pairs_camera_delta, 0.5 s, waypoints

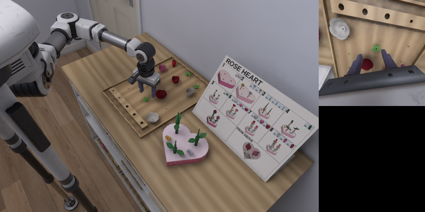R -54 -64 1080, 1 65 76, -87 -38 33, 54. Base. Camera 858, 0 -65 -76

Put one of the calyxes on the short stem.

position x=-7 y=+3 z=+18 rotation rx=-0.1 ry=-0.4 rz=-0.2 | base forward=+0 left=+0 turn_left=+0.0
